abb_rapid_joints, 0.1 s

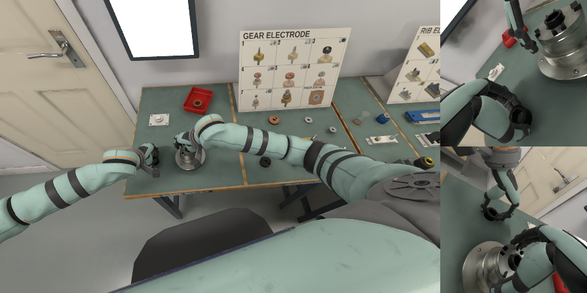R joints 36 28 -51 110 50 -83 53, 411 -14 879, 0 0 -100, 77 64 0, 66, tips 12 1 105, 20 79 105, 4 81 106. L joints 42 46 -68 110 38 -72 84, 435 113 836, 3 0 -100, -95 31 -3, 29, tips 13 -18 104, 20 -59 105, 5 -60 105. Torso joints 312. Base. Head -17 56. Camera 91 -21 1426, 48 -17 -86, -30 -96 2
T_ROB_R: MoveAbsJ [35.6,27.8,-51.4,110.4,50.1,-83.4,52.7], vmax, fine, tool0;
T_ROB_R: g_MoveTo 66.4;
T_ROB_R: Set_thumb [11.9,0.8,104.8];
T_ROB_R: Set_index [20.5,79.0,105.5];
T_ROB_R: Set_middle [4.4,80.8,105.7];
T_ROB_L: MoveAbsJ [42.0,45.7,-67.6,110.4,37.7,-71.7,83.5], vmax, fine, tool0;
T_ROB_L: g_MoveTo 29.0;
T_ROB_L: Set_thumb [13.0,-17.7,104.4];
T_ROB_L: Set_index [19.8,-58.9,105.2];
T_ROB_L: Set_middle [5.4,-59.7,105.4];
Set_torso [312.1];
Set_base [0.0,0.0,0.0];
Set_head [-17.2,56.0];

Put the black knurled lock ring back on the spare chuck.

T_ROB_R: g_MoveTo 76.9;
T_ROB_R: Set_thumb [12.9,-5.2,104.8];
T_ROB_R: Set_index [20.4,83.9,105.3];
T_ROB_R: Set_middle [5.2,84.6,105.6];
T_ROB_L: g_MoveTo 14.3;
T_ROB_L: Set_thumb [13.8,-28.6,102.4];
T_ROB_L: Set_index [19.0,-54.1,104.1];
T_ROB_L: Set_middle [5.4,-53.8,103.9];
Set_base [0.0,-0.1,0.0];
Set_head [-17.1,56.0];
